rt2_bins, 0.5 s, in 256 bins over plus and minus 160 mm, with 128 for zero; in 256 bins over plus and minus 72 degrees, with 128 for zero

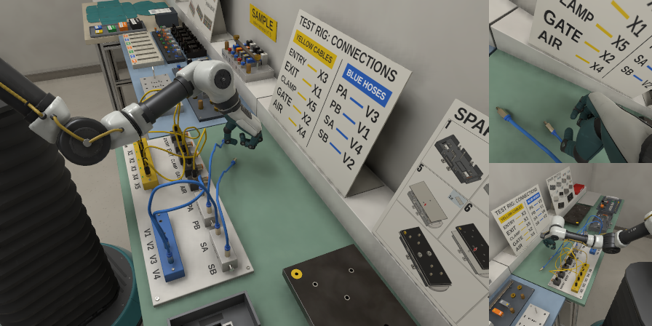R 487 -446 921, -17 15 -97, 73 -65 -23, 8, tips 18 30 106, 17 64 108, 7 43 74, -10 41 66, -22 39 60. Base. Camera -41 -965 1480, 56 53 -64, 69 -72 0

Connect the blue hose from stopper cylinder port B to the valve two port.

0 129 126 97 123 129 112 232 128 128 128 128 128 128 128 128 128 128 128 128 128 128 128 128 128 128
